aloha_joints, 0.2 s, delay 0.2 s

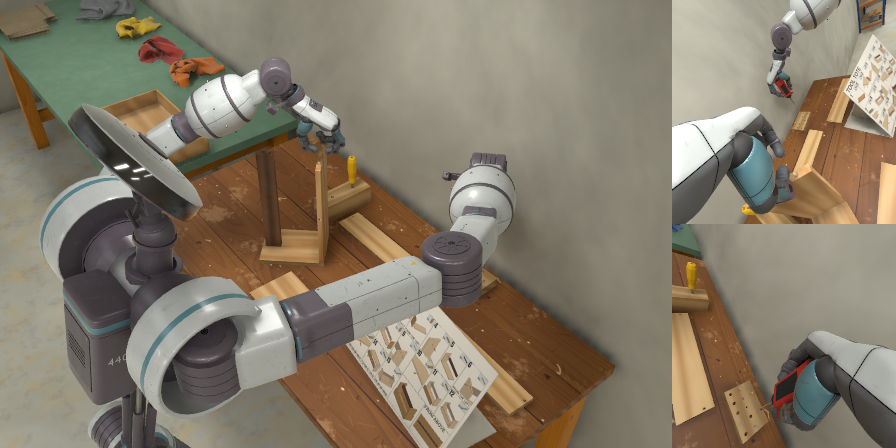R joints 103 18 -102 54 93 -45 4, 955 -32 285, -1 -5 -100, 84 54 -3, 35, tips 8 29 151, 30 80 154, 6 88 154. L joints 65 56 -32 102 81 -81 -13, 694 328 413, 1 1 -100, -71 70 0, 6, tips 24 -39 133, 27 -77 135, 9 -54 93. Torso joints 542. Base. Camera -249 -894 1500, 47 58 -66, 77 -64 -1
[1.129, 0.984, -0.561, 1.779, 1.415, -1.409, -0.219, 0.05, 0.024, -0.039, 0.133, 0.027, -0.077, 0.135, 0.009, -0.054, 0.093, 1.792, 0.309, -1.784, 0.934, 1.619, -0.781, 0.068, 0.29, 0.008, 0.029, 0.151, 0.030, 0.080, 0.154, 0.006, 0.088, 0.154, 0.542, 0.000, 0.000, 0.000]

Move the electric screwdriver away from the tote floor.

[1.126, 0.985, -0.561, 1.783, 1.415, -1.406, -0.217, 0.05, 0.024, -0.039, 0.133, 0.026, -0.078, 0.135, 0.009, -0.054, 0.093, 1.732, 0.087, -1.763, 0.613, 1.653, -0.776, -0.008, 0.16, 0.022, 0.075, 0.135, 0.029, 0.053, 0.142, 0.006, 0.070, 0.148, 0.542, 0.000, 0.000, 0.000]
